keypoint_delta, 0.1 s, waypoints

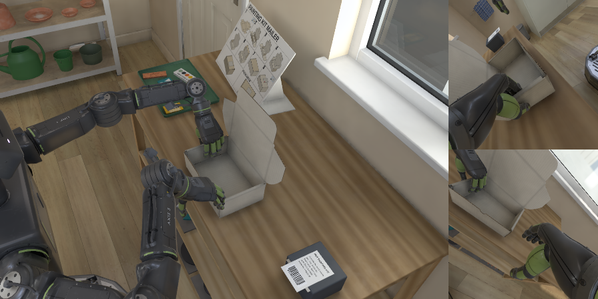R -49 889 669, -1 100 0, 86 0 51, 78, tips 15 1 124, 21 93 126, 4 93 126, -12 94 122, -27 93 108. L -42 1001 982, -1 100 0, -45 0 89, 5, tips 15 -37 124, 21 -56 126, 4 -56 125, -12 -57 120, -28 -55 109. Base. Camera 1843, 2 71 70, 100 -2 0

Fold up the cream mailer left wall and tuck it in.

R500501500500499499500499499t500500500i500500500m501498500r500499500l500502500 L485454499503499539536499482t500521499i500478498m500479499r500479501l500480500 B500500500
